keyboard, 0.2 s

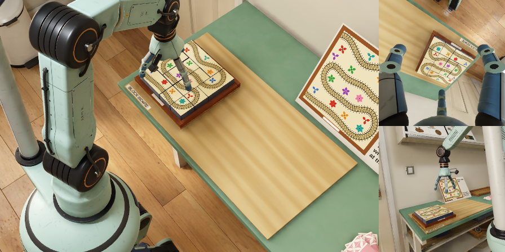R -130 1108 887, 0 100 1, -62 -1 78, 142, tips 0 -83 147, 71 41 146, -71 41 147. Base. Camera 1345, -6 85 53, 100 7 0

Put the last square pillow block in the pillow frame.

> d2 r3 s16
